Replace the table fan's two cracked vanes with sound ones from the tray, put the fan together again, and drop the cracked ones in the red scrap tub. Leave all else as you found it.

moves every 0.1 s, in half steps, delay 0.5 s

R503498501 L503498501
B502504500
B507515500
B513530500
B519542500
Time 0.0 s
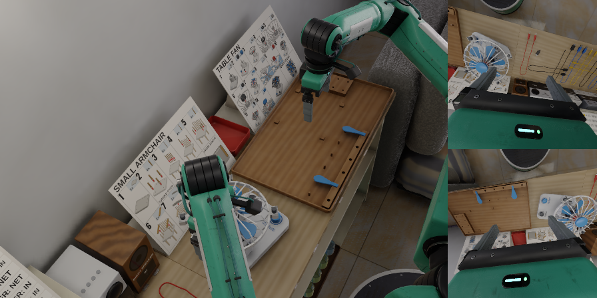C551 R542726473500600500453500412110e600705537 L478727380500600500453500412110e503713300

B522550500
B523551501
B521548500
B517539500
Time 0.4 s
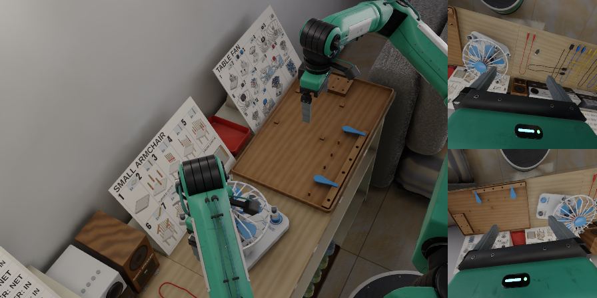C551 R538726471500600499453499412110e595705533 L474726377500600499453499412110e497713296

B511526500
B505511501
hold
hold
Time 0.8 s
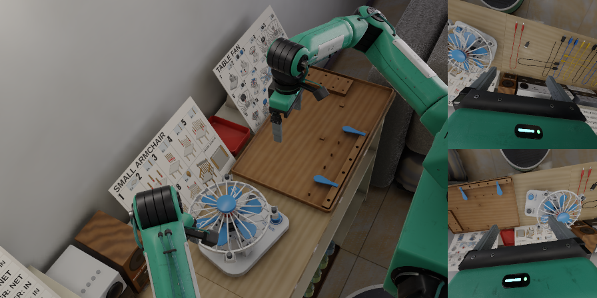C551 R517726454501600500453501412110e577705519 L454728361501600500453501412110e479713281

hold
hold
hold
hold
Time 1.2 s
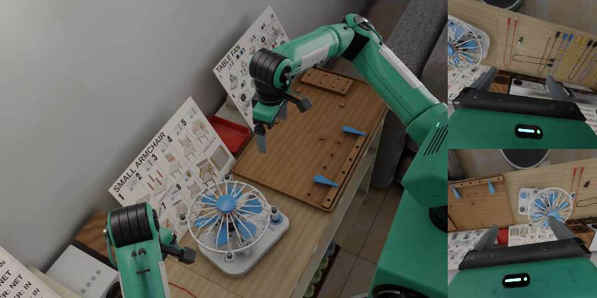C551 R513726450500600500453500412110e572705515 L449727357500600500453500412110e473712277

hold
hold
hold
hold
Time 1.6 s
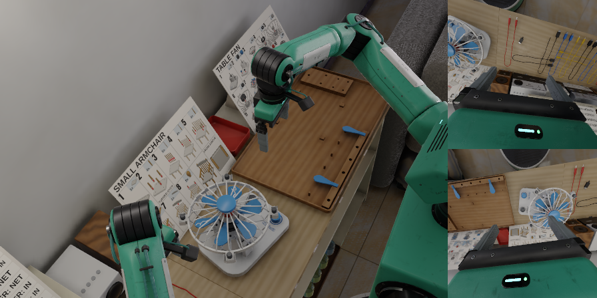C551 R512726450500600500453500412110e571705514 L449728357500600500453500412110e474713277

R501508495500496500495e500500500
R501518490500492500484e500496500
R502530483500488500500e501494497
R502542476500482500482e501490497
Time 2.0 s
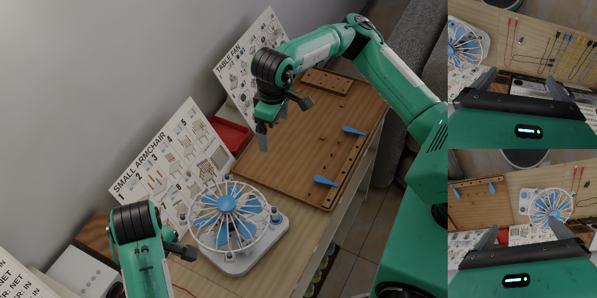C551 R513726451500600500453500412110e571705514 L449727357500600500453500412110e474713277

R500560468500476500500e499486494
R499570462498470501482
R497580458498468501500e473528493
R496582456498466501482
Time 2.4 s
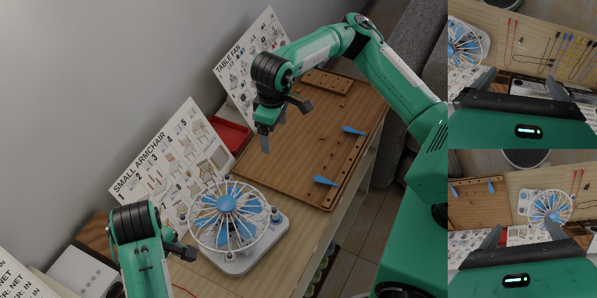C551 R512730449500600500458500409094e571703514 L449727357500600500453500412110e474713277

R497582458500466500500
R501580461500468500493
R500584468499476503500
R500584479499484503500e481544495
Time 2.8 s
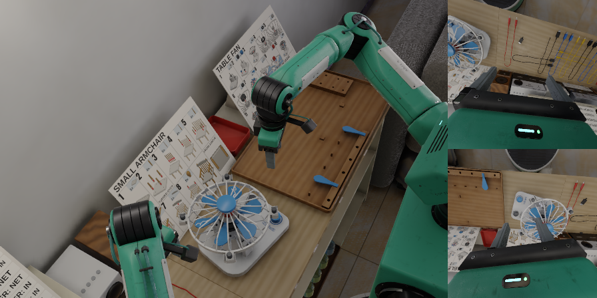C551 R511744441500600500477500403058e568704513 L449727357500600500453500412110e474713277

R501574490
R502562496500498500500
R503544501
R503528501
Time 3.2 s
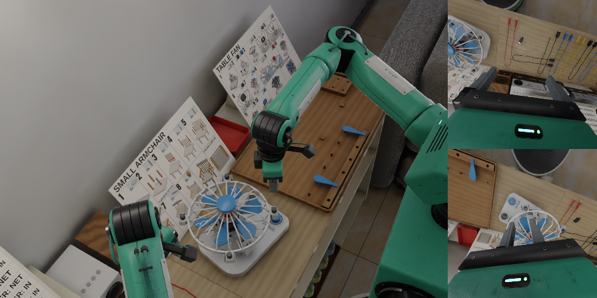C551 R510762432500600500499500400032e561714510 L449727357500600500453500412110e474713277

R503512501
hold
R503498501
hold
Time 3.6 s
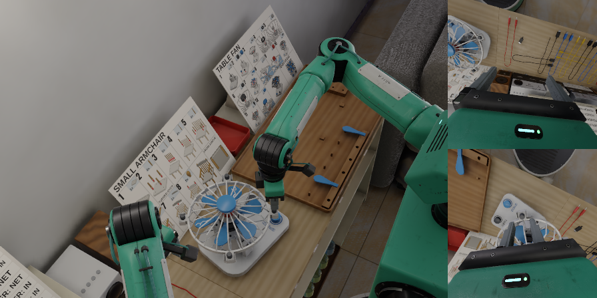C551 R510775431500600500503500400032e559720510 L449727357500600500453500412110e474712277

hold
hold
R504498500
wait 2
R504498502
hold
R503498501
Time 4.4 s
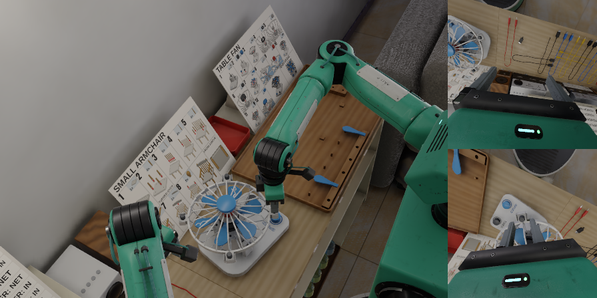C551 R510778431500600500503500400032e559722510 L449727357500600500453500412110e474712277

R503500501500500500503
R503504501
R501512502500500500496
R501518502
R501522502
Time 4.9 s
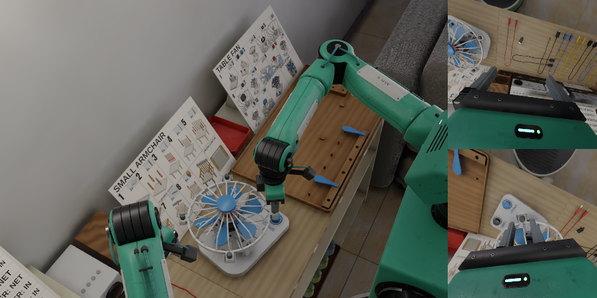C551 R511778431500600500503500400032e560722510 L449727357500600500453500412110e474712277

R503524501
R503522501500500500497
R501514502500500500507
R501506502
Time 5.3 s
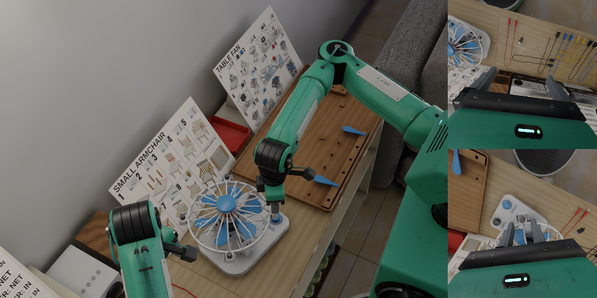C551 R510779431500600500503500400030e559723510 L449727357500600500453500412110e474712277

R503502501
hold
hold
hold
